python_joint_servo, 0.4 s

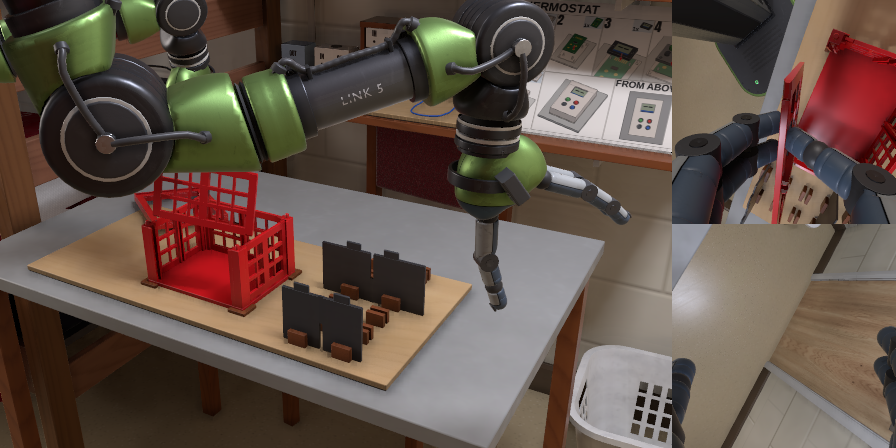R joints 11 10 95 0 -108 0, 592 -319 279, 59 -11 -80, 79 -15 60, 126, tips 0 -75 146, 12 74 147, -12 74 147. L joints -2 -20 122 -19 -91 -131, 322 221 245, -25 -20 -95, 59 74 -31, 0, tips 0 8 144, 12 -8 147, -12 -8 147. Torso joints 829. Base. Camera 122 -867 626, 35 84 -41, 92 -39 -1
right.servo_j([0.192, 0.171, 1.664, 0.003, -1.889, -0.001])
right.gripper.move(0.126)
right.move_thumb(0.000, -0.075, 0.146)
right.move_index(0.012, 0.074, 0.147)
right.move_middle(-0.012, 0.074, 0.147)
left.servo_j([-0.033, -0.342, 2.124, -0.340, -1.585, -2.285])
left.gripper.move(0.000)
left.move_thumb(0.000, 0.008, 0.144)
left.move_index(0.012, -0.008, 0.147)
left.move_middle(-0.012, -0.008, 0.147)
torso.move(0.829)
base.move(0.000, 0.000, 0.000)

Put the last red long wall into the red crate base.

right.servo_j([0.191, 0.175, 1.658, 0.002, -1.888, -0.001])
left.servo_j([-0.073, -0.456, 2.157, -0.394, -1.364, -2.439])
left.move_thumb(0.000, -0.016, 0.130)
left.move_index(0.012, 0.014, 0.135)
left.move_middle(-0.012, 0.014, 0.135)
